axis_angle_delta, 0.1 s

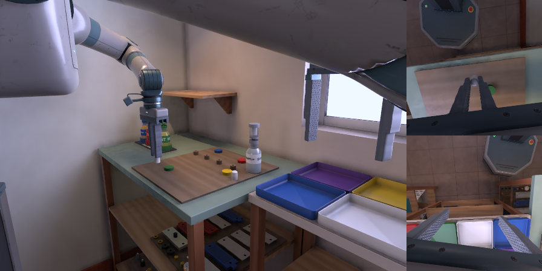R 541 -325 251, 0 0 -100, 0 100 0, 128. L 355 260 104, 0 0 -100, -21 98 0, 20. Base. Camera 133 -619 374, 41 88 -23, 90 -43 -3

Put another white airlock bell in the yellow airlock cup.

right position: 0.0 0.0 0.0; rotation: -0.58 -0.81 -0.02 0.1
left position: 1.5 5.8 2.8; rotation: 0.10 0.92 0.37 0.1; gripper: 1.7
base: 0.0 0.0 0.0
